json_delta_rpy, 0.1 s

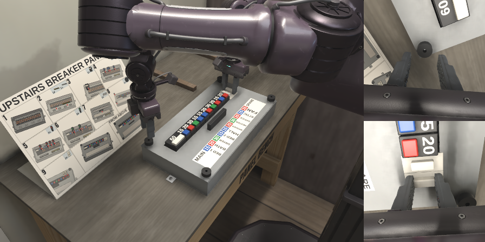R 409 -181 901, 0 0 -100, 100 0 0, 29. L 472 195 947, 0 0 -100, -88 47 0, 38. Base. Camera -24 693 1572, 45 -61 -65, -81 -59 -1

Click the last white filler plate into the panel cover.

{"right": {"grip": 0.38}}
